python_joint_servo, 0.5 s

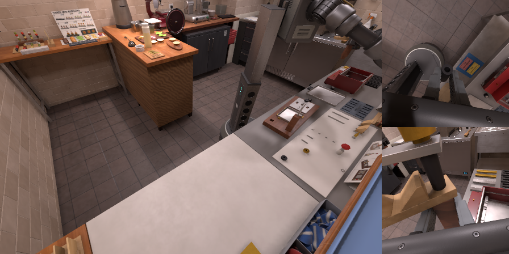R joints 57 49 -68 124 -29 -15 75, 509 -77 1196, 40 82 -40, 90 -44 0, 32. L joints 116 38 -120 130 -67 7 53, 420 259 1172, 0 0 -100, 82 -57 0, 17. Torso joints 936. Base. Camera -690 -1264 1580, 3 70 -71, 100 -4 0
right.servo_j([0.988, 0.852, -1.184, 2.163, -0.502, -0.266, 1.304])
right.gripper.move(0.032)
left.servo_j([2.024, 0.664, -2.101, 2.266, -1.164, 0.124, 0.921])
left.gripper.move(0.017)
torso.move(0.936)
base.move(0.000, 0.000, 0.000)

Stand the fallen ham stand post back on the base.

right.servo_j([0.988, 0.854, -1.183, 2.165, -0.501, -0.263, 1.308])
right.gripper.move(0.022)
left.servo_j([2.025, 0.663, -2.100, 2.268, -1.164, 0.124, 0.924])
left.gripper.move(0.000)
base.move(0.000, 0.000, -0.049)
